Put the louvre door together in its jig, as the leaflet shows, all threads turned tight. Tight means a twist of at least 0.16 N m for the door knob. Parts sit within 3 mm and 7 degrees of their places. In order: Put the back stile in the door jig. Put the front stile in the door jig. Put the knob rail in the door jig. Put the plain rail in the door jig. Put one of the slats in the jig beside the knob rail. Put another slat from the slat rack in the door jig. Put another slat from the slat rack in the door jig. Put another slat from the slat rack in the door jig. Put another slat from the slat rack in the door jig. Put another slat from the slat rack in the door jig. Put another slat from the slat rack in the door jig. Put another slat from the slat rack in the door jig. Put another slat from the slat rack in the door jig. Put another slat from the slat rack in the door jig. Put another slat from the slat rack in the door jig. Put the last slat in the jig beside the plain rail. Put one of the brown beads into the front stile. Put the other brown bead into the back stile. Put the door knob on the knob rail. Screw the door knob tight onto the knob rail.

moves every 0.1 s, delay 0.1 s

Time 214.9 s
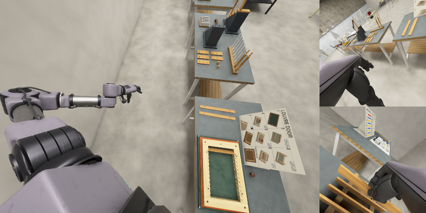C566 R598715086501600499488499401000t515539624i521554625m505553625r489540558l473538553e549604103 L454673346500600500433500426096t515512623i526395624m505394625r484394622l460398603e370592295

R509500553509500500500r500501499l500501499
R509500552509500500500
R509500553509500500500
R509501552509500499500r500501499l500501499
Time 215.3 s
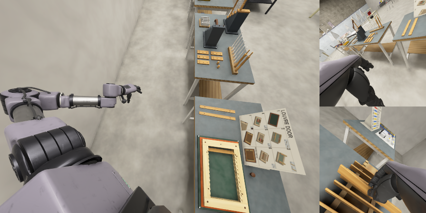C566 R602715109501599512488512402000t515539624i521554625m505553625r488542557l473539552e552605105 L454673346500600500433500426096t515512623i526395624m505394625r484394622l460398603e370592295

R510501553509500499500
R509501553509500499500
R509500552509500499500
R509500552509500499500
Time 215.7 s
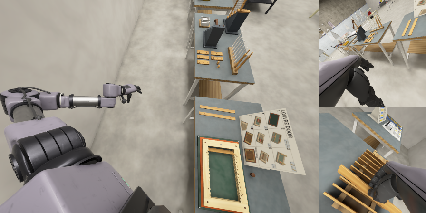C566 R606715133502597525488525404000t515539624i521554625m505553625r488543556l472540551e551613110 L454673346500600500433500426096t515512623i526395624m505394625r484394622l460398603e370592295

R509501552509500499500
R509501554509499499500
R509500553509499499500
R509500551509500499500
